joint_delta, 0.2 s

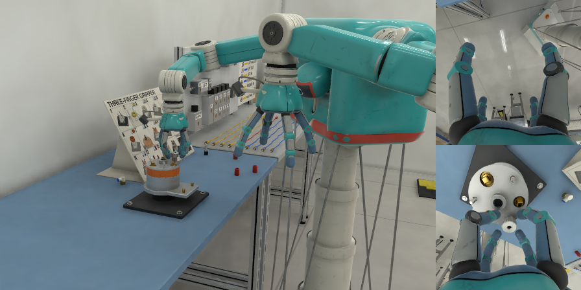R joints 68 43 -76 94 79 -80 -161, 457 -167 147, -2 1 -100, -70 -71 1, 40, tips 0 -27 123, 27 0 123, 0 27 123, -27 0 123. L joints 38 81 -24 128 -86 101 -37, 337 365 304, 0 0 -100, 0 -100 0, 126, tips 0 73 123, 73 0 123, 0 -73 123, -73 0 123. Torso joints 553. Base. Camera 637 1144 536, -22 -94 -26, -97 22 3

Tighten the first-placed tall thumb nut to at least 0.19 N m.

R500500500502500500503492t500505500i496500500m500495500r504500500 B500500500
